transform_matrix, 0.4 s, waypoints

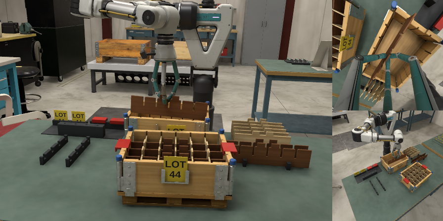R 428 -140 186, 3 2 -100, -100 -1 -3, 1, tips 0 -10 199, 5 3 199, -4 3 199. Base. Camera 1520 -5 507, -94 -11 -31, -13 99 2
matrix: 0.010 -1.000 0.030 0.428 -1.000 -0.009 0.018 -0.140 -0.018 -0.030 -0.999 0.186; gripper: 0.001; thumb: 0.000 -0.010 0.199; index: 0.005 0.003 0.199; middle: -0.004 0.003 0.199
base: 0.000 0.000 0.000

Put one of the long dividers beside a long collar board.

matrix: 0.009 -1.000 0.030 0.428 -1.000 -0.009 0.019 -0.140 -0.019 -0.030 -0.999 0.178; gripper: 0.000; thumb: 0.000 -0.002 0.196; index: -0.004 -0.003 0.195; middle: 0.005 -0.003 0.195
